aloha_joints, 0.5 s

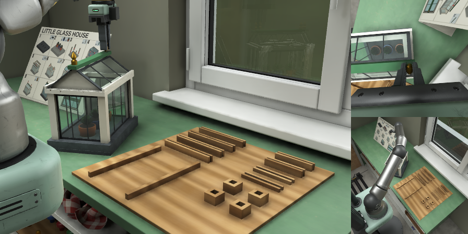R joints -17 61 54 58 -46 79 -64, 560 427 1034, 0 0 -100, 83 56 0, 14. Torso joints 588. Camera -117 -582 1209, 66 68 -32, 72 -69 0
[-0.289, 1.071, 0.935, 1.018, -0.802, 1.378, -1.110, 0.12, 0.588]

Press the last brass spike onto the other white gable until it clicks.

[-0.290, 1.081, 0.928, 1.020, -0.806, 1.366, -1.110, 0.00, 0.588]
